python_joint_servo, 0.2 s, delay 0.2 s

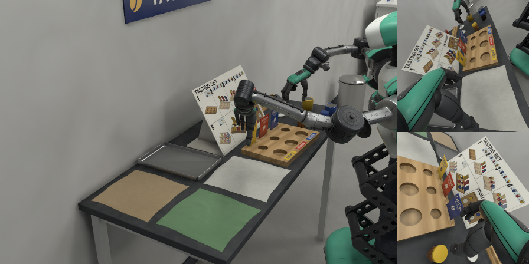R joints 98 87 -82 140 72 -63 37, 420 -217 968, 4 -1 -100, 94 35 3, 64, tips 15 7 125, 23 86 126, 6 86 125, -10 41 66, -21 39 59. L joints 91 39 -48 48 98 -107 -76, 595 307 1022, 0 0 -100, 0 100 0, 96, tips 15 12 123, 21 -106 124, 4 -106 125, -13 -107 122, -28 -104 102. Torso joints 211. Base. Camera 523 1688 1676, 16 -89 -42, -99 -17 -3
right.servo_j([1.716, 1.516, -1.425, 2.444, 1.263, -1.099, 0.648])
right.gripper.move(0.064)
right.move_thumb(0.015, 0.007, 0.125)
right.move_index(0.023, 0.086, 0.126)
right.move_middle(0.006, 0.086, 0.125)
right.move_ring(-0.010, 0.041, 0.066)
right.move_little(-0.021, 0.039, 0.059)
left.servo_j([1.590, 0.683, -0.839, 0.835, 1.711, -1.859, -1.334])
left.gripper.move(0.096)
left.move_thumb(0.015, 0.012, 0.123)
left.move_index(0.021, -0.106, 0.124)
left.move_middle(0.004, -0.106, 0.125)
left.move_ring(-0.013, -0.107, 0.122)
left.move_little(-0.028, -0.104, 0.102)
torso.move(0.211)
base.move(0.000, 0.000, 0.000)

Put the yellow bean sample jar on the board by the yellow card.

right.servo_j([1.673, 1.664, -1.440, 2.421, 1.548, -0.968, 0.121])
right.gripper.move(0.063)
right.move_index(0.023, 0.086, 0.125)
left.servo_j([1.590, 0.682, -0.840, 0.833, 1.710, -1.859, -1.335])
